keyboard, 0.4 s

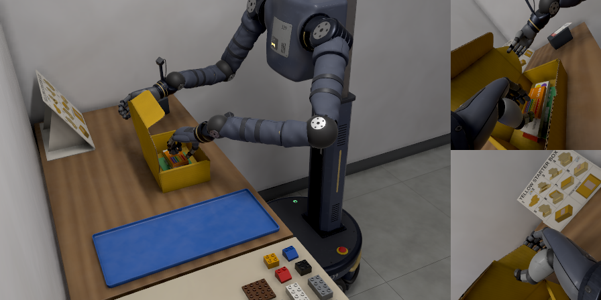R -369 748 1537, -21 12 -97, -96 17 23, 56, tips 15 11 124, 21 82 126, 4 82 126, -12 83 121, -27 84 109. L -183 852 1402, -28 94 19, 79 34 -52, 23, tips 15 -28 124, 21 -66 125, 4 -67 126, -12 -67 122, -28 -69 110. Base. Camera 1733, -3 52 85, 100 5 0

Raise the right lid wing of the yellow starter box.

R> a2 f2 s20 L> a8 f26 w3
